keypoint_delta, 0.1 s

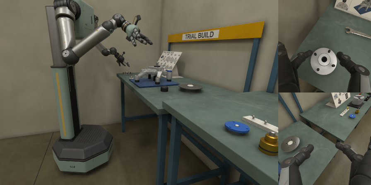R 46 -26 933, 74 54 -40, -48 1 -88, 54, tips 0 -37 145, 23 102 129, 0 35 146, -23 102 130. L -141 201 1807, 56 69 47, 64 0 -77, 59, tips 0 39 145, 23 -98 133, 0 -38 147, -23 -102 129. Base. Camera 1088, 0 28 96, 100 -1 0

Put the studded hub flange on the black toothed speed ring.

R500500499503500505499501497t500500500i500500500m500500500r500500501 L501533496503496504494496508t500501500i500495495m500500500r500500500 B500500500
